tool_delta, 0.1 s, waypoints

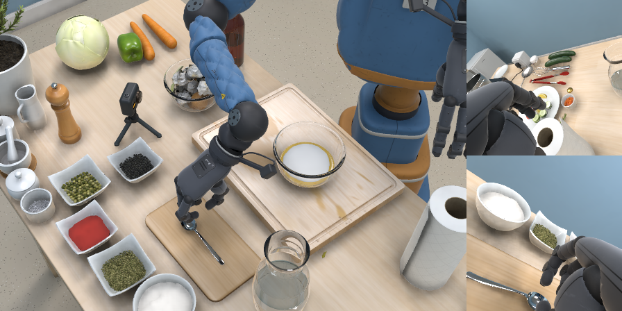R -58 951 621, -2 100 -1, -89 -2 -46, 8, tips 18 29 107, 25 63 108, 6 44 74, -13 40 67. L 341 689 624, 0 100 0, 11 0 99, 96, tips 17 13 122, 29 -106 123, 6 -107 125, -18 -107 121. Camera 1021, 0 78 63, 100 -1 0

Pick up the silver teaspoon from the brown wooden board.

R540499527500500500501t500500500i500501500m500500501r500500501 L500499500500500500500
